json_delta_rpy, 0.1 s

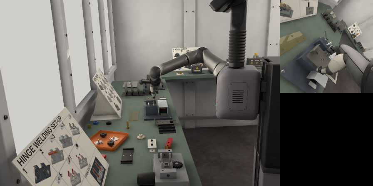R 498 -358 970, 0 0 -100, 26 -97 0, 50, tips 12 9 105, 19 71 105, 5 71 105, -9 36 47. Base. Camera 131 1129 1403, 28 -93 -25, -96 -28 -5

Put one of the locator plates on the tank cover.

{"arm": {"position": {"x": 0.7, "y": 0.5, "z": -3.4}, "grip": 0.43}}
